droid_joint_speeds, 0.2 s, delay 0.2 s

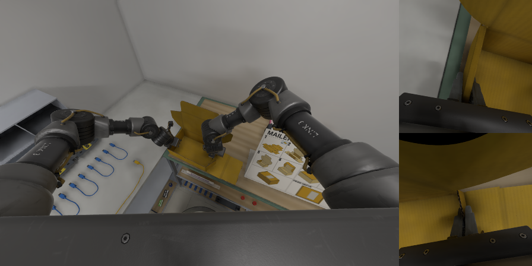R joints 82 -2 -132 93 -59 -26 -149, 483 -98 54, 30 -14 -94, -41 -91 1, 2. L joints 69 25 -109 89 -35 -33 -65, 563 134 47, 41 -19 -89, -43 -90 0, 12. Torso joints 870. Base. Head -1 54. Camera 121 -1 756, 58 -1 -81, -2 -100 0

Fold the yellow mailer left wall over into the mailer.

[0.00, 0.00, 0.00, 0.01, 0.00, 0.00, 0.01, 1.00, 0.08, 0.06, 0.03, 0.06, -0.08, 0.06, 0.02, 0.90, 0.000, 0.000, 0.000, 0.00, 0.00, 0.00]
